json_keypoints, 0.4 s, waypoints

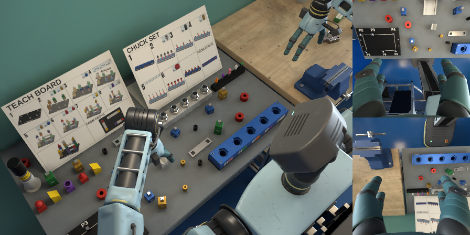R 364 -437 355, 0 0 -100, 0 100 0, 112, tips 19 -66 131, 19 66 131, -19 66 131, -19 -66 131. L 344 228 302, 0 0 -100, 0 -100 0, 112, tips 19 66 131, 19 -66 131, -19 -66 131, -19 66 131. Base. Camera -17 423 1119, 45 -36 -82, -62 -78 0
{"right": {"points": [364.1, -436.9, 475.3, 363.8, -502.9, 355.4, 363.8, -371.2, 355.2], "thumb": [18.6, -65.9, 131.2], "index": [18.6, 65.7, 131.2], "middle": [-18.6, 65.7, 131.2], "ring": [-18.6, -65.7, 131.2]}, "left": {"points": [344.5, 228.6, 421.8, 344.2, 162.6, 301.9, 344.2, 294.3, 301.8], "thumb": [18.6, 66.1, 131.0], "index": [18.6, -66.1, 131.0], "middle": [-18.6, -66.1, 131.0], "ring": [-18.6, 66.1, 131.0]}, "base": [0.0, 0.0, 0.000]}

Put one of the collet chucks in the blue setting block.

{"right": {"points": [363.4, -437.3, 475.3, 363.1, -503.4, 355.5, 363.1, -371.7, 355.2]}, "left": {"points": [343.6, 228.3, 422.2, 343.3, 162.2, 302.3, 343.3, 293.9, 302.1]}, "base": [15.5, 31.2, 0.022]}
